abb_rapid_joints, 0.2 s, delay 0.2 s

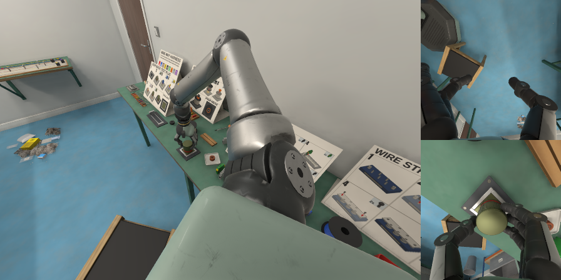R joints -51 126 7 89 -40 22 -86, 481 -549 58, 0 0 -100, -90 -43 0, 48, tips 0 -32 144, 23 26 146, 0 34 147, -23 25 146. L joints 123 48 -130 75 -81 26 -26, 579 441 234, -1 -3 -100, 73 68 -3, 66, tips 0 42 141, 23 -102 129, 0 -42 143, -23 -102 129. Torso joints 728. Base. Head -63 43. Camera 93 -74 660, 33 -65 -69, -89 -46 0
T_ROB_R: MoveAbsJ [-50.8,126.0,6.7,89.3,-40.1,22.4,-86.4], vmax, fine, tool0;
T_ROB_R: g_MoveTo 47.6;
T_ROB_R: Set_thumb [0.0,-31.7,144.5];
T_ROB_R: Set_index [23.0,25.9,145.9];
T_ROB_R: Set_middle [0.0,33.6,147.1];
T_ROB_R: Set_ring [-23.0,24.7,145.6];
T_ROB_L: MoveAbsJ [123.1,48.2,-130.1,75.4,-81.5,26.2,-25.5], vmax, fine, tool0;
T_ROB_L: g_MoveTo 66.0;
T_ROB_L: Set_thumb [0.0,42.1,141.1];
T_ROB_L: Set_index [23.0,-102.4,129.0];
T_ROB_L: Set_middle [0.0,-41.6,142.9];
T_ROB_L: Set_ring [-23.0,-102.3,129.4];
Set_torso [728.3];
Set_base [0.0,0.0,0.0];
Set_head [-62.7,43.3];

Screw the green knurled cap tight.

T_ROB_R: MoveAbsJ [-54.1,120.1,17.5,87.4,-49.9,18.9,-42.6], vmax, fine, tool0;
T_ROB_R: g_MoveTo 32.8;
T_ROB_R: Set_thumb [0.0,-20.2,142.5];
T_ROB_R: Set_index [23.0,22.0,145.9];
T_ROB_R: Set_middle [0.0,20.6,145.1];
T_ROB_R: Set_ring [-23.0,22.9,145.6];
T_ROB_L: g_MoveTo 65.8;
T_ROB_L: Set_thumb [0.0,42.0,140.8];
T_ROB_L: Set_index [23.0,-101.7,129.6];
T_ROB_L: Set_middle [0.0,-41.5,143.0];
T_ROB_L: Set_ring [-23.0,-102.2,129.4];
